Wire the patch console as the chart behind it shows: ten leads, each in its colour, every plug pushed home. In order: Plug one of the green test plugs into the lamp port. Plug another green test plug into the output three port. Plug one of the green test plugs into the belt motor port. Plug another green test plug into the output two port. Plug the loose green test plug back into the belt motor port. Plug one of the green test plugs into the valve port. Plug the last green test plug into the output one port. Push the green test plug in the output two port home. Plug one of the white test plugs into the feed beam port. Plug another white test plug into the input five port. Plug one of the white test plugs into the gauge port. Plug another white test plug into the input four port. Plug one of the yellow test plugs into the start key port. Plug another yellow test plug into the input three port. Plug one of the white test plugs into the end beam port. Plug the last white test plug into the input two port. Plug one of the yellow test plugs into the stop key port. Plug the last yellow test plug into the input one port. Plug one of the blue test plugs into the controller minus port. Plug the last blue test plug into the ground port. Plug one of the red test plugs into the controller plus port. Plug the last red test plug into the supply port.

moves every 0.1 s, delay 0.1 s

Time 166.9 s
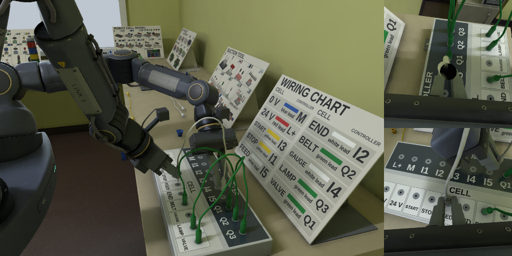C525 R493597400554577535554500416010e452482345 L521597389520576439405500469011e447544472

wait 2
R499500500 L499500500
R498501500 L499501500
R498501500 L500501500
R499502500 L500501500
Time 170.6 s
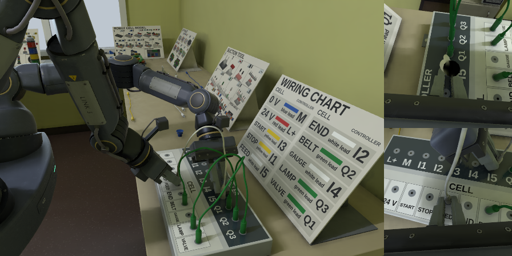C525 R493602400554576535554500416010e457487346 L521603389519576438405500470011e448548471

L500499501
hold
hold
L500498501
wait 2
L500497501
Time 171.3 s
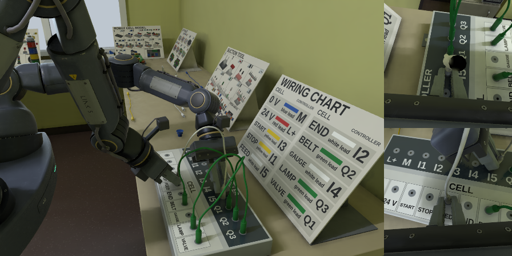C525 R493602400554576535554500416010e456486346 L521603389519577438405499470011e448547471

hold
hold
R498499500 L500498501
L500499501
R498500500 L500500501
R499501500 L499501501
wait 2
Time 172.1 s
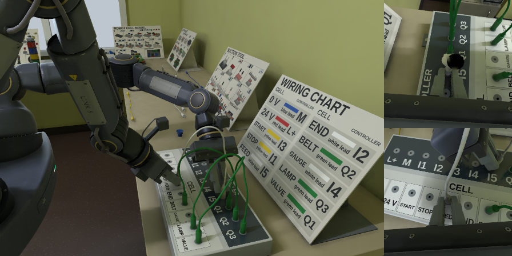C525 R493602400554576535554500416010e457486346 L521603389519576438405500470011e448547471

hold
R499501500500500501514 L499501500501500500514
R499501500500500501511 L499501500501500500511
hold
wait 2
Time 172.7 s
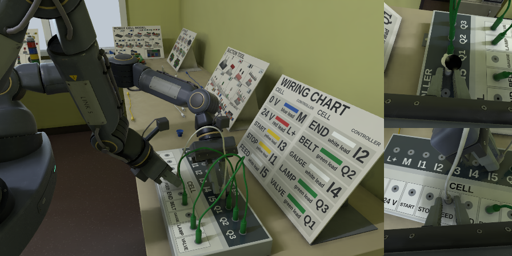C525 R493603400554577535554501416024e457487346 L521603389519577439405500470022e448547471

L499499500
hold
hold
R497499499 L498499503
R495499498 L498499506
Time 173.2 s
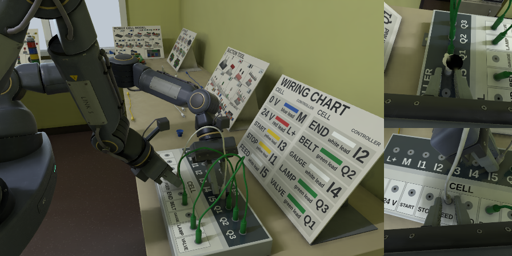C525 R493603400553577535554501416021e457487346 L521603389519577439405500470022e448547471

R491497495 L496498511
R488496493 L494497515e494503513
R485495491 L492496519
R484495491 L492496520
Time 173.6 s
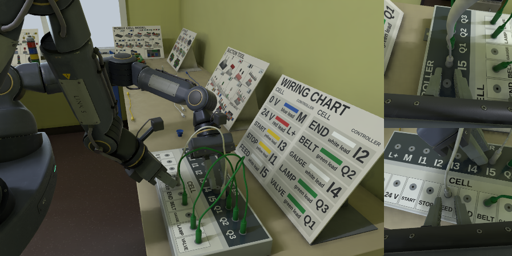C525 R488601397553577535554501416021e455485344 L519603395519577439405500470022e445547476

R484491491 L492493522
R485486492500500499504 L492490523500500500504
R486481494 L491485524
R487477494 L491479526
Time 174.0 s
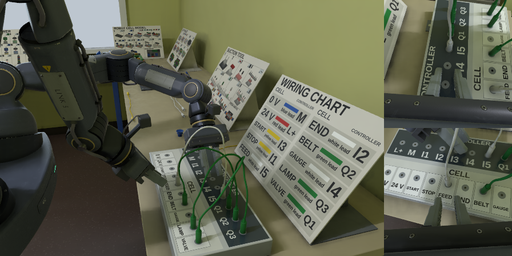C525 R483597394554576535554500416021e452482342 L517600403520577439405500470022e442546482

R488475494 L490474527
R490476493 L491472526e485490517
R491478494e473485486 L492473524
R493481495 L493477518
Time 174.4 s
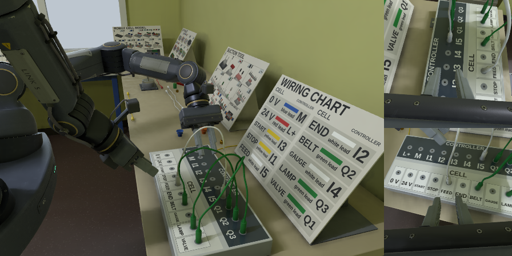C525 R478586391554576535554500416025e437473335 L513588416520577439405500470026e434539491

R495486496 L495482513
R496492497 L496489509
hold
hold
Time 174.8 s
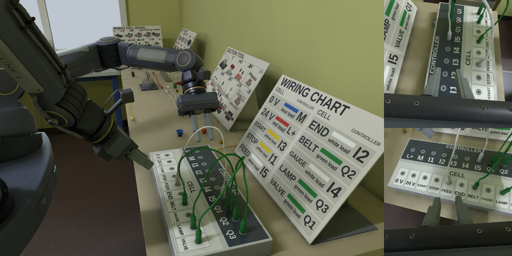C525 R477582390554576535554500416025e432470332 L511583420519577439405500470026e431536493

hold
R499499500
L499499500
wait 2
B500503500
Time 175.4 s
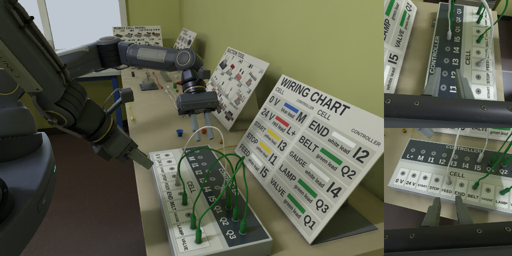C525 R477582390554576535554500416025e431470332 L511583420519577439405500470026e431536493

B501509500
B501517500
B502524499
B502531499
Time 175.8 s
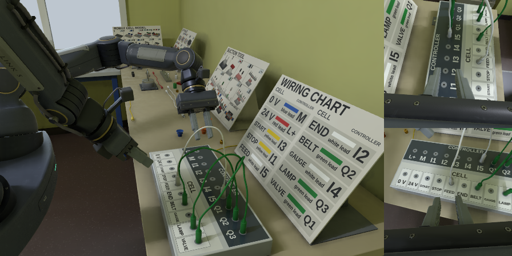C525 R476582395554576535554501416025e430470338 L511583424519577439405500470026e430536499

B503538499
B503545500
B504549500
B504555499
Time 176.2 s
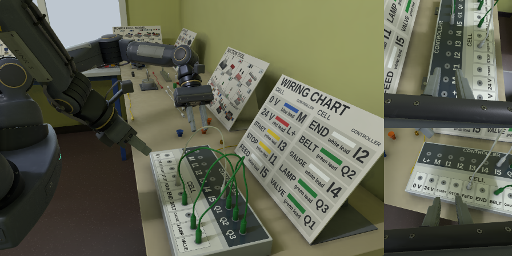C525 R472582411554576535554500416025e426470355 L507583440519577439405500470026e427536516

B505560499
B505565499
B505567499
B505571499
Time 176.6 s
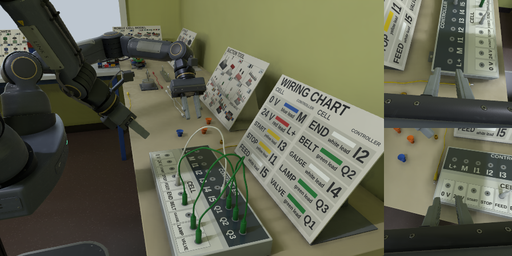C525 R468582435554576535554500416025e421470381 L502583465519577439404500470026e422536542

B505573499
B506576499
B506577499
B506575499
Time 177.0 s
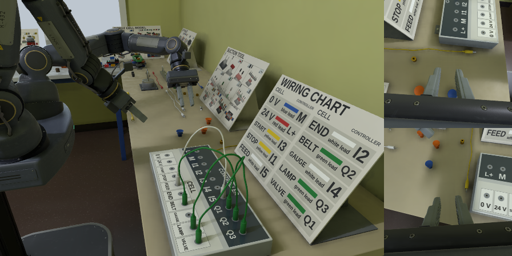C525 R461582465554576535554500416025e415470411 L496583494519577439404500471026e416536572

B506577498
B505574499
B505571499
B505570499
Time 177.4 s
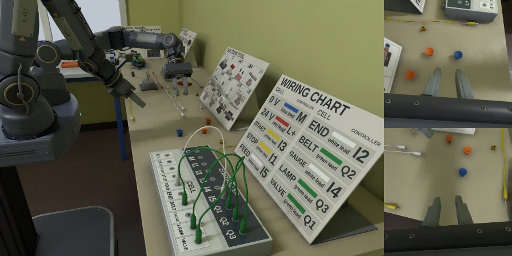C525 R455582495554576535553500415025e408470441 L490583525519577439404500471026e410536602

B505568499
B505563499
B505558499
B504555499
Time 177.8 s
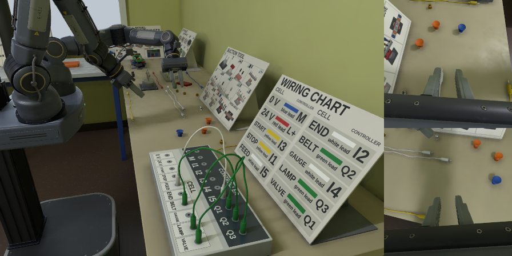C525 R450582519555576534553500415025e404470461 L486583548519577438404500471026e407536622

B503549499
B503542500
B503536500
B502529500
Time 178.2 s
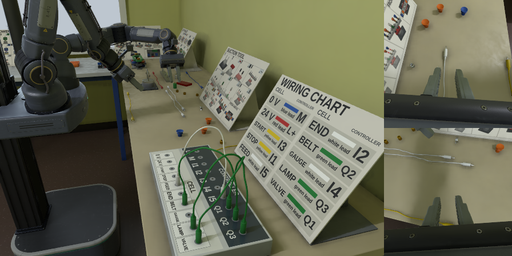C525 R446582541555576534553500415025e400470485 L481583570518577438404500471026e402536646

B502523499
B501516499
B501508500
hold
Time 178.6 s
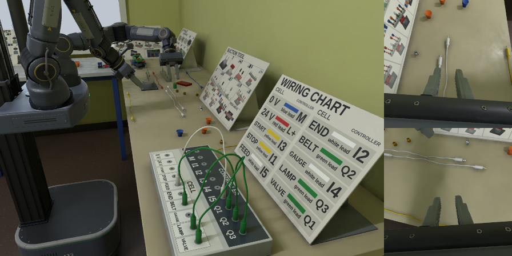C525 R445582550555576534553500415025e398470492 L480583579518577438404500472026e401536653

hold
hold
hold
L497499504501500500500
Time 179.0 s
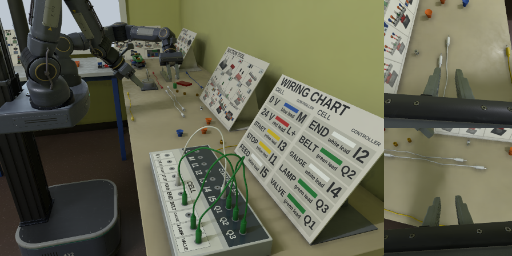C525 R445582550555576534553500415025e398470492 L480583579518577438404500472026e401536653

L495499508503500501500
L492500516506500502500
L491500521508500502500
Re497498506 L493499516506500501500
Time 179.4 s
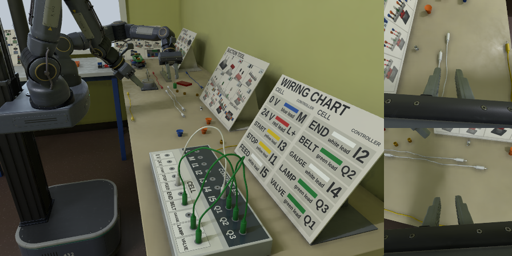C525 R445582550555576534553500415025e398470492 L478583583517580443404500472026e399533655

Re493496511 L497499506
Re491496514
Re491496514
Re491497514
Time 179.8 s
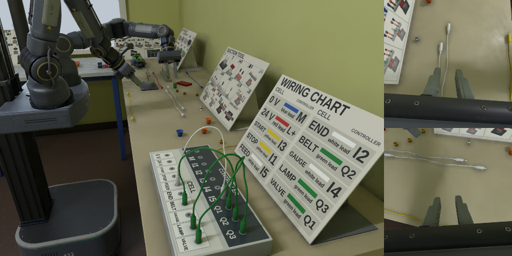C525 R445582550555576534553500415025e395468497 L477583586516582446404500472026e398532655

Re491497514
Re492497514 L498499501501500501500
R501500499499499500500 L494500513505500502500
R502501499497498501500 L490500526510500503500
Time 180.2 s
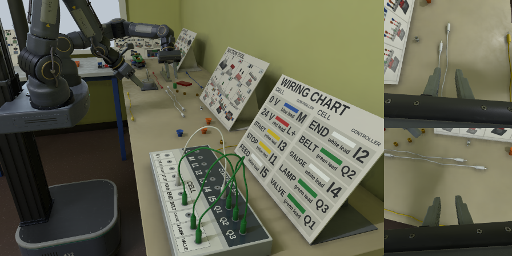C525 R445582550555576534553500415025e392467502 L476583587515583447404500472026e398531655

R505503499494496502500 L488500536513500503500e491485504
R508505499491494504500 L487498538513500503500
R511506498488493505500 L486498537513500504500
R512507498486492505500 L485497536514500504500
